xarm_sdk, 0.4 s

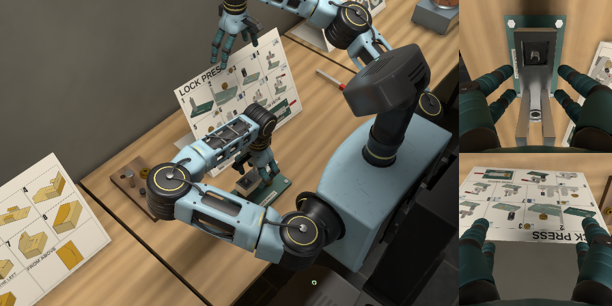R 563 -120 336, 0 0 -100, 0 100 0, 112, tips 19 -66 131, 19 66 131, -19 66 131, -19 -66 131. L 343 30 113, 0 -2 -100, 100 -1 0, 54, tips 19 35 131, 19 -35 131, -19 -35 131, -19 35 131. Base. Camera -129 648 1156, 43 -46 -78, -73 -68 0
right.set_servo_cartesian([562.7, -119.7, 335.8, -179.9, 0.0, -180.0])
right.set_gripper_position(850)
right.move_thumb(18.6, -65.9, 131.1)
right.move_index(18.6, 65.7, 131.2)
right.move_middle(-18.6, 65.7, 131.2)
right.move_ring(-18.6, -65.7, 131.2)
left.set_servo_cartesian([343.1, 29.8, 112.6, 180.0, 1.1, 89.5])
left.set_gripper_position(410)
left.move_thumb(19.0, 35.1, 131.2)
left.move_index(18.6, -35.0, 130.7)
left.move_middle(-18.6, -35.1, 130.7)
left.move_ring(-18.6, 34.6, 130.8)
base.move(0.0, 0.0, 0.0)

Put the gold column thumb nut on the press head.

right.set_servo_cartesian([562.6, -119.5, 335.9, -179.9, 0.0, -180.0])
left.set_servo_cartesian([352.4, 34.9, 193.3, 180.0, 1.1, 90.0])
left.set_gripper_position(408)
left.move_thumb(19.1, 35.0, 131.3)
left.move_index(18.6, -35.5, 130.7)
left.move_middle(-18.6, -35.2, 130.2)
left.move_ring(-18.6, 34.9, 130.8)
base.move(0.2, -0.1, 0.0)
